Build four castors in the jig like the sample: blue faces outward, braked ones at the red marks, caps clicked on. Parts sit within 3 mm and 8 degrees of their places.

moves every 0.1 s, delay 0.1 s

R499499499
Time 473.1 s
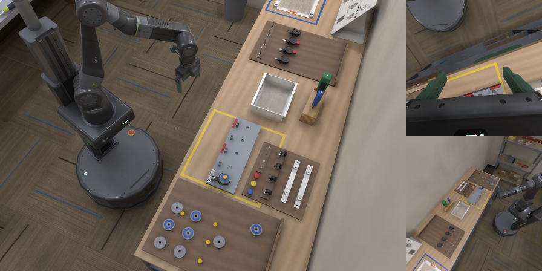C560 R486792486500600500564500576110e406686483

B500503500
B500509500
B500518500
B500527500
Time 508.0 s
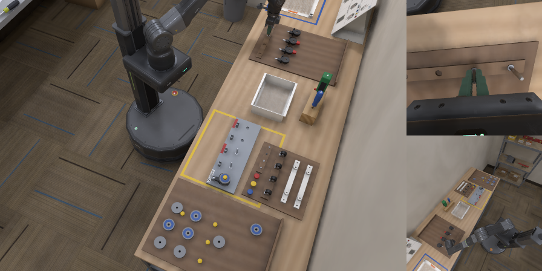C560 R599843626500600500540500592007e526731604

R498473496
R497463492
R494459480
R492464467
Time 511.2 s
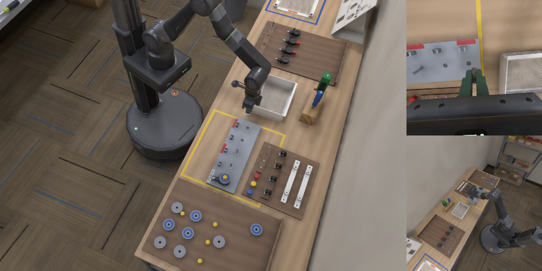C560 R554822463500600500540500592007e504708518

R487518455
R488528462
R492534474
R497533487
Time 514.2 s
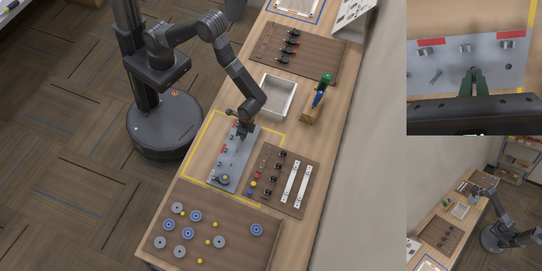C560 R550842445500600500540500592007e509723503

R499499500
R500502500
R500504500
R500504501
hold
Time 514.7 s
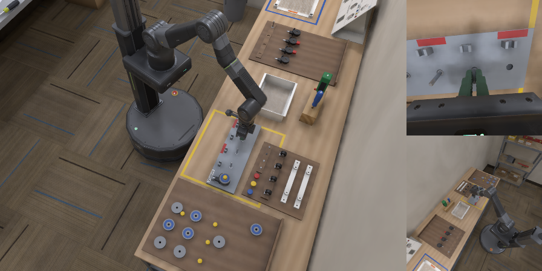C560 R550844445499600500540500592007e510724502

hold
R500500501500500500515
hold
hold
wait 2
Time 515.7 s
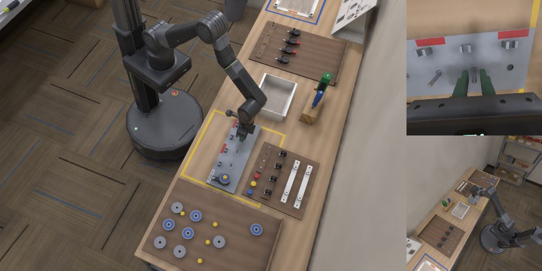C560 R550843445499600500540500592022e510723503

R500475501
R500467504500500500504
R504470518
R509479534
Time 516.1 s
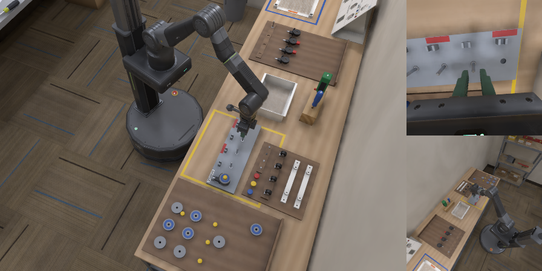C560 R551831448500600500540500592022e506716508

R513488545
R515494551
R514498553
R512500553
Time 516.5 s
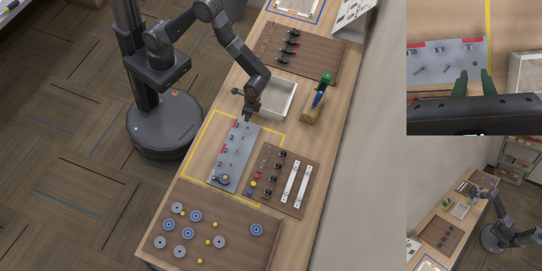C560 R557828469500600500540501592026e507709521

R513501552
R514502551
R514501550
R513500549
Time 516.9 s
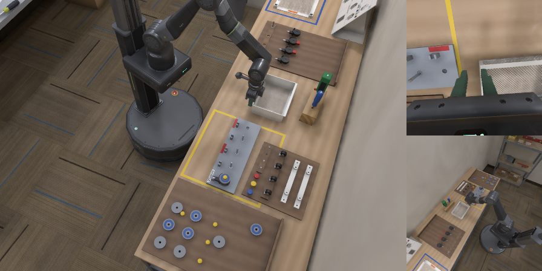C560 R563829492499600499540501592026e510706533

R514498550
R515497551
R515498552
R516499551
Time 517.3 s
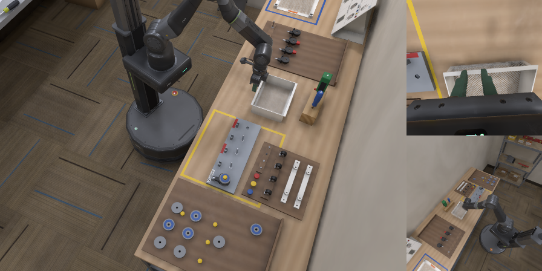C560 R570828515499600499540501592026e511704545

R516498551
R516498552
R516499551
R515500549
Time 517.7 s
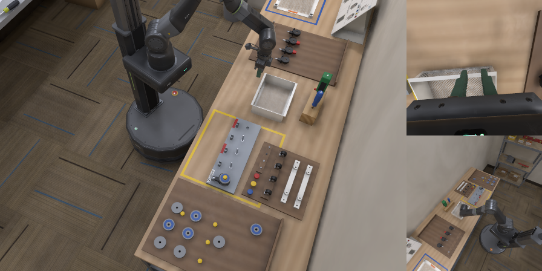C560 R577828537499600499540501592026e513705557

R514500549
R514500551
R514499552
R513498553
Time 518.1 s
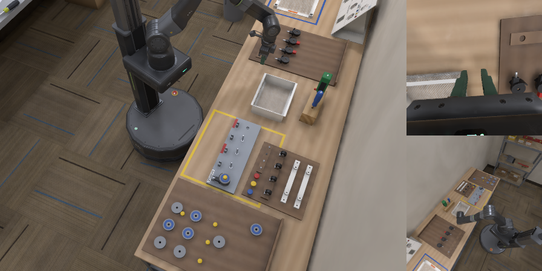C560 R584828560499600499540501592026e516707568

R513498551
R513498549
R514499549
R515500551
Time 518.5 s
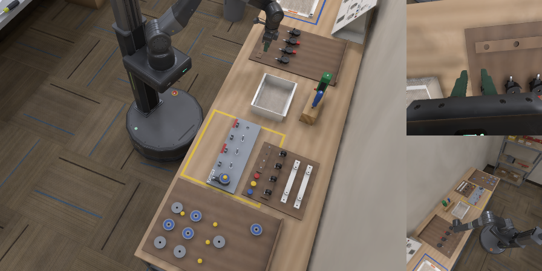C560 R590828582499600499540501592026e518711580

R516501553
R515501553
R514500553
R514499553
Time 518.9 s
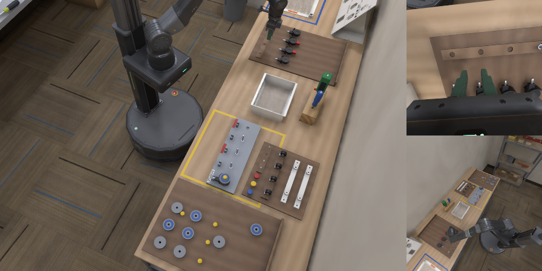C560 R597828606499600499540501592026e521718592

R515499551
R516499549
R516500549
R515503549
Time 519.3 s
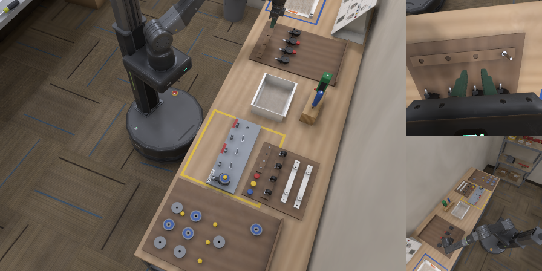C560 R604828629499600499540501592026e525729603

R513509544
R511514535
R506514520
R502512507
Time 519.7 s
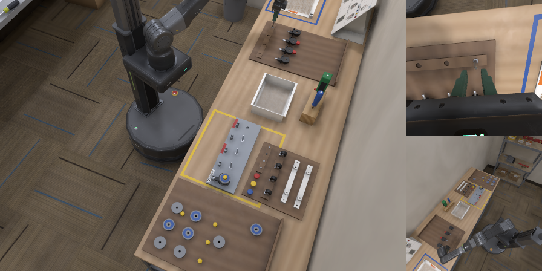C560 R609834644499600499540501592026e528742612

R499506501
hold
hold
hold
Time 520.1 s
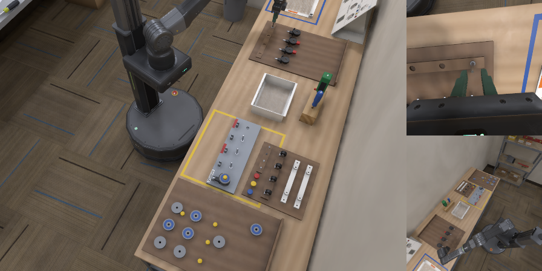C560 R609836644499600500540500592026e528743613

hold
hold
R499499499
R499499498
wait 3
R498503499
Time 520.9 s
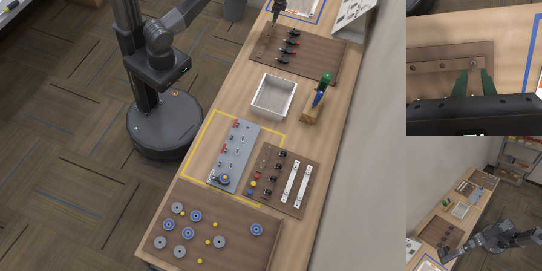C560 R609835644499600500540500592026e528743612

R497508499
R497514499
R499517499
R500514500
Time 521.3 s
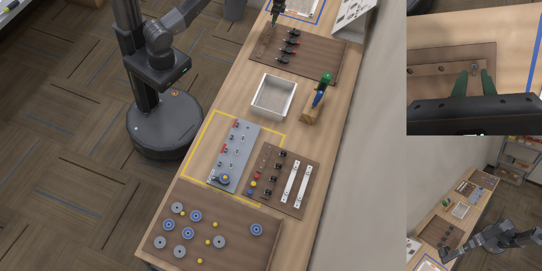C560 R608841644499600500540500592026e529745613

R499508500
R498503500
hold
hold
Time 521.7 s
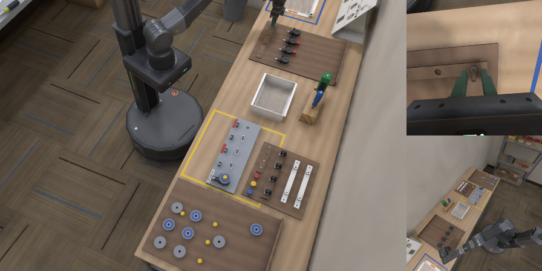C560 R608844644499600500540500592026e530746613

R499499499500500499474
hold
hold
hold
hold
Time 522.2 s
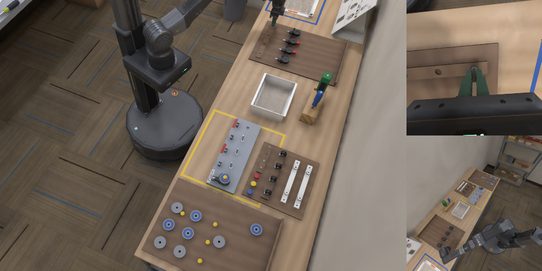C560 R608844644500600500540500592007e529745613

hold
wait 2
R499493499
R498485498
R498473496
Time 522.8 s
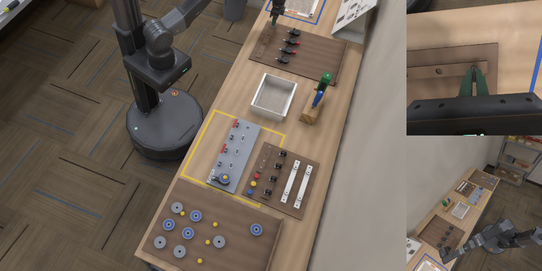C560 R608841643500600500540500592007e529744613

R497463491
R493458479
R489461468
R486472458
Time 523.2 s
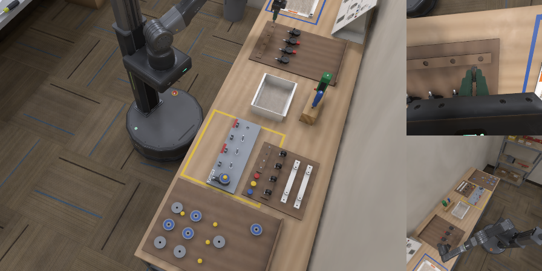C560 R605825635501600500540500592007e524730606

R485484452
R486492449
R486496448
R485499448
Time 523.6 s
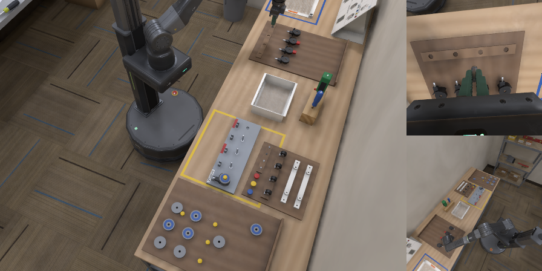C560 R600820613500600500540500592007e519718594

R484501448
R484502448
R484502447
R484501448
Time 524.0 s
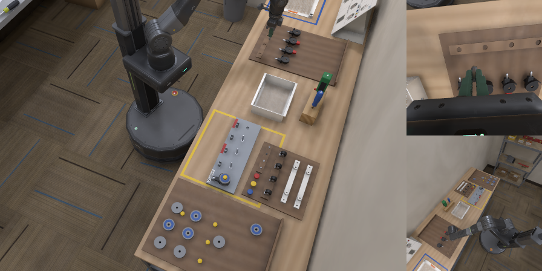C560 R593821590500600500540500592007e516710583

R484500449
R484499448
R484497447
R484495448
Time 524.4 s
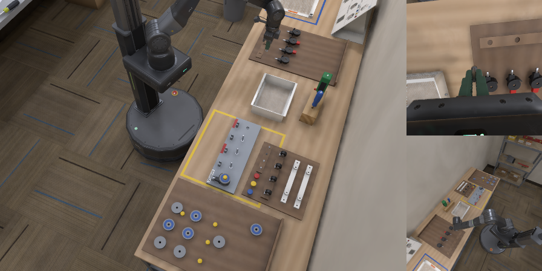C560 R587821567500600500540500592007e513705571

R484495449
R484498449
R484500450
R483501449
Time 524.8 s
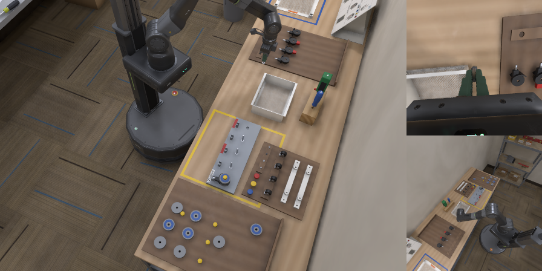C560 R580821544500600500540500592007e511702560

R483500448
R483499447
R484499447
R484499446
